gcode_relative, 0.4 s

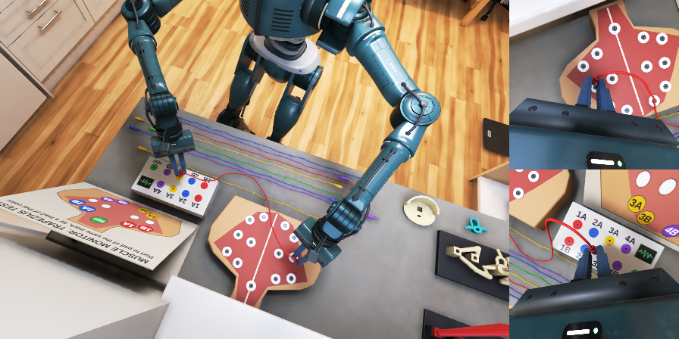R 603 46 901, 35 36 -87, 81 -58 8, 11. L 605 475 893, 49 -5 -87, -29 -95 -10, 11. Base. Camera 747 370 1632, -36 -18 -92, -58 81 6

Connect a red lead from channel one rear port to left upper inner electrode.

T1 G91 G1 X8.0 Y49.1 Z-9.8 A8.9 B-1.8 C-4.4 S0.0
T2 G91 G1 X39.8 Y-8.7 Z-10.9 A-6.9 B-7.2 C6.1 S0.0
